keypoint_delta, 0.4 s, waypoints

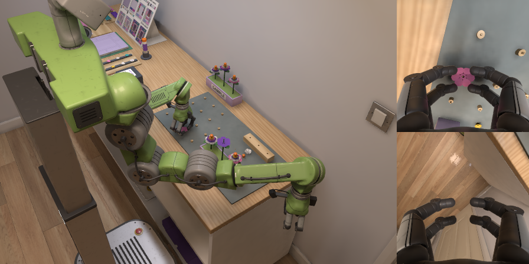R 311 1015 639, 0 100 0, 19 0 98, 24, tips 19 -20 130, 18 20 131, -18 20 130, -18 -20 130. L -68 1160 1224, 0 100 0, 60 0 80, 20, tips 19 19 130, 18 -17 130, -18 -17 130, -18 17 130. Base. Camera 1180, 0 69 72, 100 0 0

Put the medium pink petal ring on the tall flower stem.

R500500500500500496501500505t500500500i500499500m500500500r500500500 L520391475496500499504500504t500500500i500502500m500502499r500498499 B500500500
